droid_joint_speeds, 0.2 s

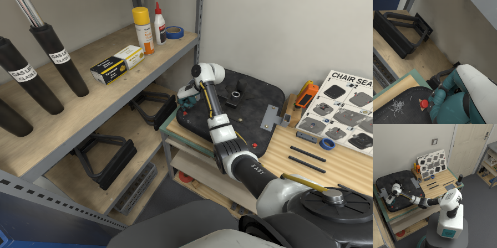R joints 39 10 81 41 -97 -50, 578 -211 131, 0 0 -100, 52 85 0, 0, tips 25 47 83, 17 54 126, 5 44 76, -10 40 72, -22 39 64. Torso joints 381. Base. Head -20 50. Camera 74 -30 677, 59 -22 -78, -34 -94 0

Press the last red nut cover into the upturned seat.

[0.00, 0.00, -0.01, 0.00, 0.01, 0.00, 1.00, -0.005, -0.009, -0.011, 0.002, -0.018, -0.008, 0.004, -0.002, -0.006, -0.001, 0.001, -0.025, 0.001, -0.001, -0.007, 0.000, 0.000, 0.000, 0.00, 0.00, 0.00]
